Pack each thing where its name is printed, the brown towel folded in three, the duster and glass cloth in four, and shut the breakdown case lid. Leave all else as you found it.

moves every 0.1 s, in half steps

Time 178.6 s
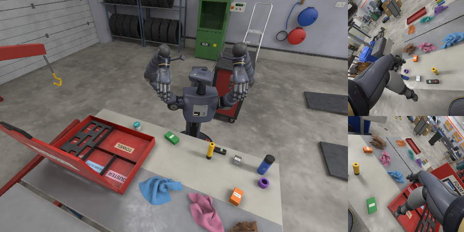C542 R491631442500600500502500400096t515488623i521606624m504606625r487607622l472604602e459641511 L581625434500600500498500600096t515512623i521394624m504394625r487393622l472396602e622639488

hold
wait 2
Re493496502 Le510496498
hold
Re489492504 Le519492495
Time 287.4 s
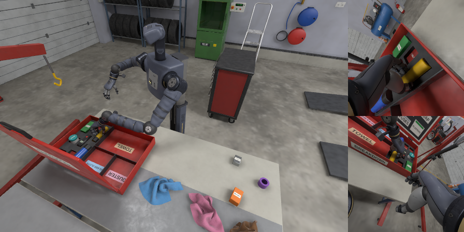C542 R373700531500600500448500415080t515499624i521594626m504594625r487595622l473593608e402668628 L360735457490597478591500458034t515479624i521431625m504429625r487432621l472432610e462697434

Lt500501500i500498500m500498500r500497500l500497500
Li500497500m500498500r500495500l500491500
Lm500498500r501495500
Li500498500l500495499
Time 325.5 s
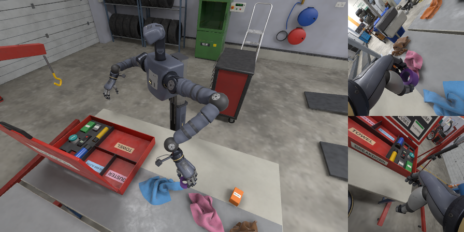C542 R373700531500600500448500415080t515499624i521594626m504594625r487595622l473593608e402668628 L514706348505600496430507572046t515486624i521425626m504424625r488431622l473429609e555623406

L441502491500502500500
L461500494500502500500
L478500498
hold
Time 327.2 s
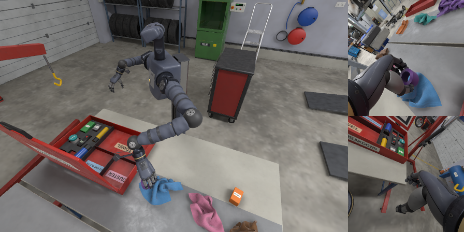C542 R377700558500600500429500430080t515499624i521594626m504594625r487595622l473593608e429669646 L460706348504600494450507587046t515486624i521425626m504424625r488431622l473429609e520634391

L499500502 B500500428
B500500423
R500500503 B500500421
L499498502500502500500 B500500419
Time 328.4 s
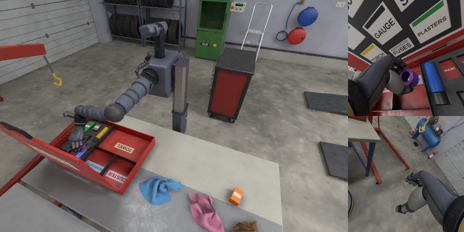C542 R424700623500600500400500492080t515499624i521594626m504594625r487595622l473593608e520669656 L351706408499600493519507598046t515486624i521425626m504424625r488431622l473429609e425634402

R498500499 B500500444
B500500451
Lt502482497i498513497m501506498 B500500458
L501500498 B500500466
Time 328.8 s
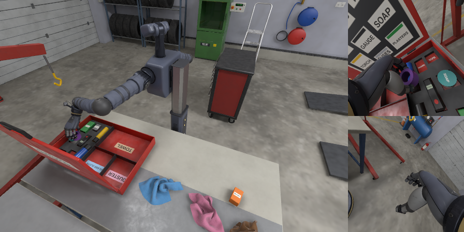C542 R439700631500600500400500508080t515499624i521594626m504594625r487595622l473593608e539669649 L334706430498600493534507594046t515486624i521425626m504424625r488431622l473429609e406634413

L500500497 B500500475
B500500484
R498500499 L503500497500498500500 B500500492
hold
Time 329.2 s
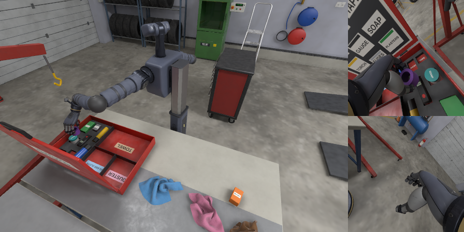C542 R445700634500600500401500513080t515499624i521594626m504594625r487595622l473593608e546669646 L329706439498600493538507592046t516486624i520426625m504425625r488431622l473429609e400633418

hold
hold
L494502495500496500500
L486504486500492500500
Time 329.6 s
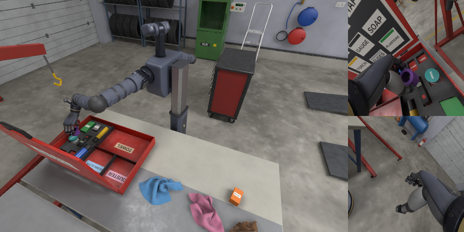C542 R445700634500600500401500513080t515499624i521594626m504594625r487595622l473593608e545669647 L329707438498600493537507593046t516487624i520426625m504425625r488431622l473429609e400634418

L470510473500486500500t500481498i500512498m501505499
L455514461500480500500
L442520451500474500500
L436522443499470502500
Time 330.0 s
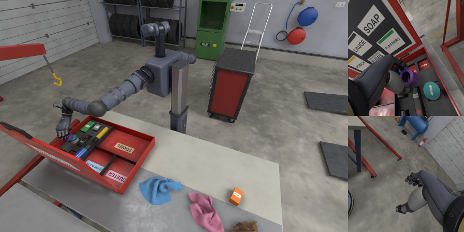C542 R444700634500600500401500513080t515499624i521594626m504594625r487595622l473593608e545669647 L318710428499600494520506598046t515486625i521425626m504424625r488431622l473429609e396644421

L436524443499468502500
L439524445499470502500
R502500501 L450528454499478502500
L459530465499484502500
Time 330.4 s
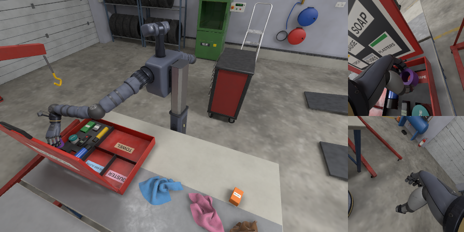C542 R444700634500600500401500513080t515499624i521594626m504594625r487595622l473593608e545669647 L306716417501600494501506600046t515486625i521425626m504424625r488431622l473429609e387659432

L473532473
L483534483
L490534490497498503500
L495530493499498502500
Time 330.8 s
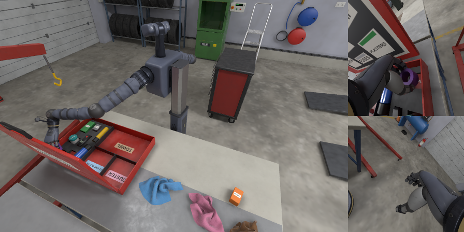C542 R445700634500600500401500513080t515499624i521594626m504594625r487595622l473593608e545669647 L303723414500600494498506600046t515486625i521425626m504424625r488431622l473429609e382664439

L498526499
L500522500
L500516500
L500508500
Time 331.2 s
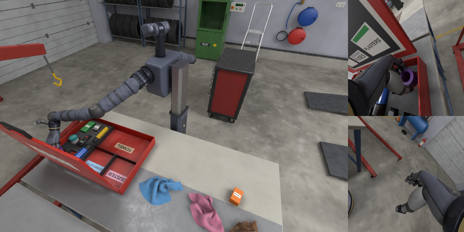C542 R445700634500600500401500513080t515499624i521594626m504594625r487595622l473593608e545669647 L303728414500600493497507600046t515486625i521425626m504424625r488431622l473429609e382666441

L500504500
hold
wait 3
L501502498
L501506498
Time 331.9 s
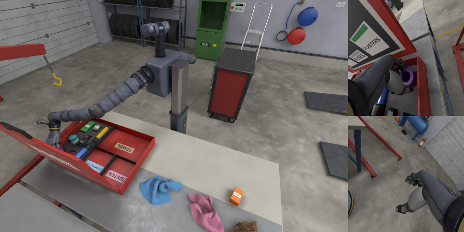C542 R445700634500600500401500513080t515499624i521594626m504594625r487595622l473593608e545669647 L303729414500600493497507600046t515486625i521425626m504424625r488431622l473429609e382666442

L500508500
L502510501
L502510501
L500510500
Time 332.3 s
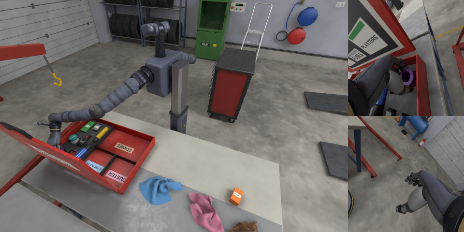C542 R445700634500600500401500513080t515499624i521594626m504594625r487595622l473593608e545669647 L303731414500600493497507600046t515486625i521425626m504424625r488431622l473429609e382667442

L500510500
L500510500
L500512500
L500510500
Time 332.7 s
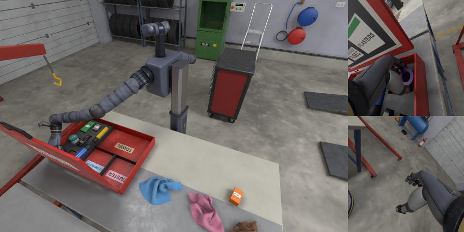C542 R445700634500600500401500513080t515499624i521594626m504594625r487595622l473593608e545669647 L303733414500600493497507600046t515486625i521425626m504424625r488431622l473429609e381668444

L500508500
L500506500
hold
hold
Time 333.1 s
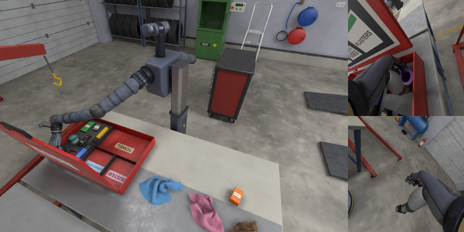C542 R445700634500600500401500513080t515499624i521594626m504594625r487595622l473593608e545669647 L303735414500600493497507600047t515487625i521425626m504424625r488431622l473429609e381669444

hold
Lt501490499i500506499m500503499
Lt500499500i500501500m500501500
Lt500501500i500498500m500498500r500498500l500498500
Lt500503500i500497500m500497500r500497500l500497500
Lt500503500i500496500m500496500r500495500l500495500
Lt500503500
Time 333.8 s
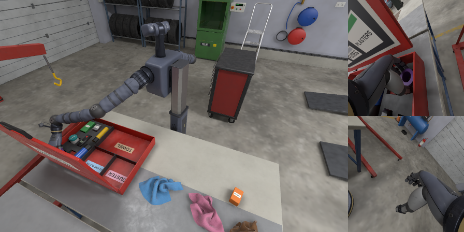C542 R445700634500600500401500513080t515499624i521594626m504594625r487595622l473593608e545669647 L303735414500600493497507600054t515490625i521421626m504421625r488427622l473425609e381669444

Lt500500499i500497500r500491500l500491500
Lt500498500l500493500
Lt500497500l500494500
hold
hold
